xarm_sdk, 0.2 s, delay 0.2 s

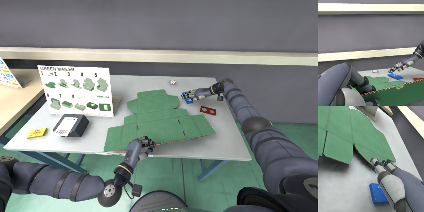R 639 -363 21, 5 9 -99, 50 86 11, 30, tips 56 104 74, 27 143 97, 4 154 102, -18 145 97, -39 120 89. L 357 -23 110, 38 -71 -60, -82 4 -57, 0, tips 16 -38 124, 21 -51 125, 5 -51 124, -12 -49 121, -27 -48 109. Base. Head -10 48. Camera 128 -14 623, 66 -12 -74, -17 -98 0
right.set_servo_cartesian([638.7, -362.8, 21.2, 173.9, -0.2, 149.9])
right.set_gripper_position(262)
right.move_thumb(55.6, 103.8, 74.3)
right.move_index(26.8, 143.1, 97.1)
right.move_middle(4.2, 153.7, 101.7)
right.move_ring(-17.7, 144.6, 97.2)
right.move_little(-39.2, 120.3, 88.6)
left.set_servo_cartesian([356.8, -23.0, 110.2, -136.3, -34.2, -121.2])
left.set_gripper_position(0)
left.move_thumb(15.7, -38.3, 123.8)
left.move_index(21.0, -51.3, 125.4)
left.move_middle(4.6, -50.7, 123.5)
left.move_ring(-12.5, -48.9, 121.3)
left.move_little(-27.5, -48.5, 108.5)
base.move(0.0, 0.0, 0.0)
head.move(-10.0, 48.1)

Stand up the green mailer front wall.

right.set_servo_cartesian([644.6, -353.8, -5.7, 173.9, 0.1, 149.9])
right.set_gripper_position(264)
right.move_thumb(56.0, 104.5, 74.6)
right.move_index(26.8, 142.8, 96.8)
right.move_middle(4.2, 153.2, 102.0)
right.move_ring(-17.6, 144.6, 97.6)
right.move_little(-40.0, 122.7, 85.4)
left.set_servo_cartesian([352.9, -22.1, 115.1, -130.1, -32.3, -124.6])
left.move_thumb(18.5, -58.2, 115.7)
left.move_index(19.6, -36.2, 118.4)
left.move_middle(4.0, -49.1, 123.1)
left.move_ring(-12.0, -47.3, 120.2)
left.move_little(-27.5, -48.4, 108.5)
head.move(-9.9, 48.0)
